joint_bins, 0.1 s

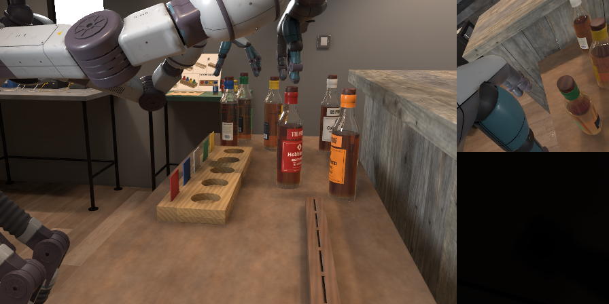R joints 120 29 -49 44 97 -108 -72, 898 -280 270, 0 0 -100, -8 100 0, 62, tips 21 17 153, 30 99 155, 6 99 154. L joints 89 38 -22 107 44 -108 29, 781 287 238, 0 0 -100, -100 0 0, 119, tips 21 14 152, 30 -130 154, 6 -130 154. Torso joints 357. Camera 765 -1247 335, -1 97 -25, 100 1 0

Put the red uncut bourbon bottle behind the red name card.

127 128 128 129 128 128 128 134 128 128 128 128 127 128 128 128 128 128 128 128 128 128 128 128 255 128 128 128 128 128 128 128 128 128 128
